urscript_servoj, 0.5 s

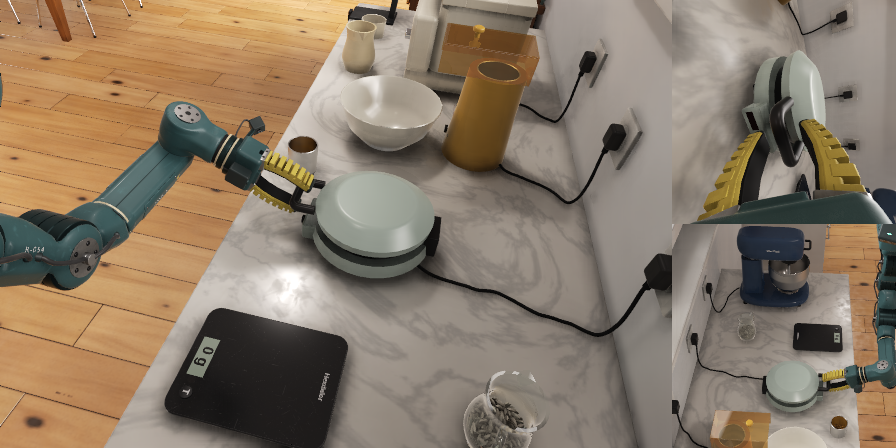R joints 1 -25 55 57 -66 -88 1, 337 -242 76, 1 -91 -41, 1 -41 91, 43. Torso joints 484. Base. Camera -256 -422 622, 70 13 -70, 25 -97 6
servoj([0.0173, -0.4343, 0.9672, 0.9998, -1.1459, -1.5300, 0.0157])
rq_move(137)
set_torso([0.484])
set_base([0.000, 0.000, 0.0000])

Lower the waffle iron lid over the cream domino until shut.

servoj([-0.0855, -0.4536, 0.9956, 1.0365, -1.1374, -1.6401, 0.0219])
rq_move(139)
